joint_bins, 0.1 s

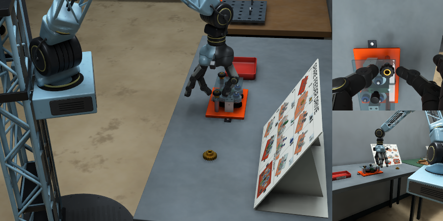R joints 58 32 57 121 -38 47 -133, 589 -107 97, 0 0 -100, -91 41 0, 34, tips 0 -30 176, 30 95 176, 0 27 178, -30 95 176. Torso joints 472. Camera 207 -1664 949, 11 86 -50, 99 -15 -5

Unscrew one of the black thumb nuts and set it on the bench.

123 124 120 128 137 124 157 58 128 128 128 128 133 125 128 128 128 128 130 127 128
